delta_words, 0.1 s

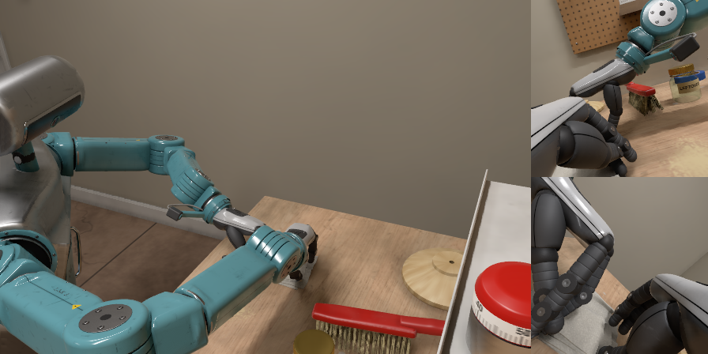R 39 618 773, 14 94 31, 38 -34 86, 26, tips 15 26 124, 21 66 126, 4 67 125. L -48 621 761, 19 80 -57, -90 37 22, 0, tips 14 -60 119, 23 -47 125, 5 -41 122. Camera 642, -2 48 88, 100 5 0

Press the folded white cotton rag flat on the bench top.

R right 3 near 1 tipaway 0 open 1t498499500i500500500m500500500 L down 2 tipaway 0t502504502i498508497m500498501
